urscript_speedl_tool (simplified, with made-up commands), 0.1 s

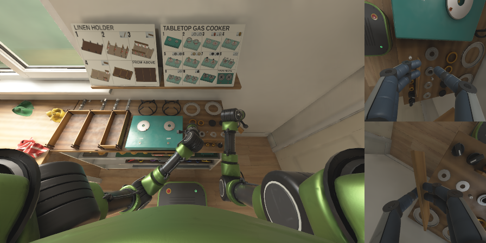R 358 717 425, 23 96 13, -82 27 -51, 1, tips 0 -15 147, 12 3 143, -12 3 143. L 55 715 344, 1 96 28, 4 -28 96, 25, tips 0 26 145, 12 -17 146, -12 -17 146. Base. Head 0 58. Camera 1639, 0 85 53, 100 0 0

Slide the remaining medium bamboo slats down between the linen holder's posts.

right: speedl(in_tool([0.038, -0.050, -0.012, -0.02, -0.13, -0.48]), a=5)
right: rq_move(255)
right: set_thumb([0.000, 0.000, 0.000])
right: set_index([0.000, 0.000, 0.000])
right: set_middle([0.000, 0.000, 0.000])
left: speedl(in_tool([-0.075, -0.008, 0.036, 0.00, 0.00, 0.00]), a=5)
left: rq_move(204)
left: set_thumb([0.000, 0.000, 0.000])
left: set_index([0.000, 0.000, 0.000])
left: set_middle([0.000, 0.000, 0.000])
set_base([0.000, 0.000, 0.00])
set_head([0.00, 0.00])
